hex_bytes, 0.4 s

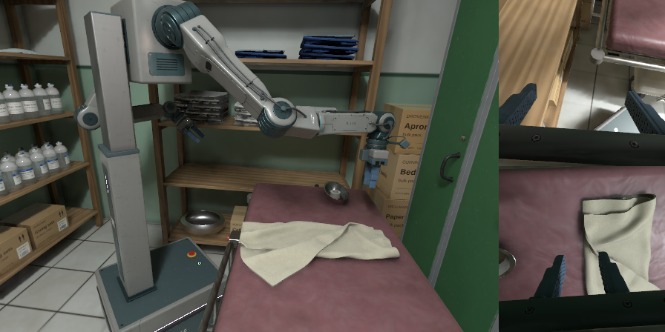R 425 349 863, -5 99 -12, -8 -12 -99, 40. L -251 328 1382, 73 69 -1, -2 0 -100, 110. Camera 1199, 1 33 95, 100 -2 0

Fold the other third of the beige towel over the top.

4BDB1A9AC8A57507ED9AE7FD8077F88018007FF000
